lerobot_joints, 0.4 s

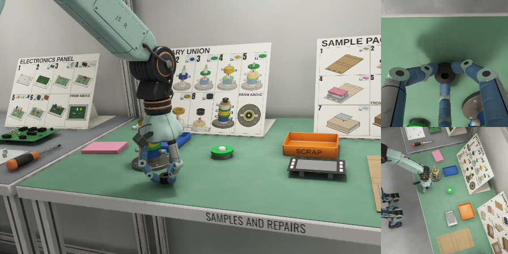R joints 15 18 106 4 46 -78, 430 -123 22, 0 0 -100, 50 87 0, 23, tips 0 -19 145, 18 10 146, -17 11 145. Torso joints 193. Camera -226 -483 352, 88 39 -28, 38 -92 -9
{"j1.pos": 15.4, "j2.pos": 18.1, "j3.pos": 106.3, "j4.pos": 3.7, "j5.pos": 45.6, "j6.pos": -77.8, "grip.pos": 16, "thumb_x.pos": 0.0, "thumb_y.pos": -18.9, "thumb_z.pos": 145.3, "index_x.pos": 17.7, "index_y.pos": 9.5, "index_z.pos": 146.0, "middle_x.pos": -16.6, "middle_y.pos": 10.7, "middle_z.pos": 144.7, "t1.pos": 193.1}

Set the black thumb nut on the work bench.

{"j1.pos": 15.3, "j2.pos": 18.3, "j3.pos": 106.5, "j4.pos": 3.7, "j5.pos": 45.2, "j6.pos": -77.6, "grip.pos": 28, "thumb_x.pos": 0.0, "thumb_y.pos": 20.7, "thumb_z.pos": 114.6, "index_x.pos": -29.1, "index_y.pos": -16.8, "index_z.pos": 95.1, "middle_x.pos": 25.4, "middle_y.pos": -16.3, "middle_z.pos": 98.8, "t1.pos": 193.1}
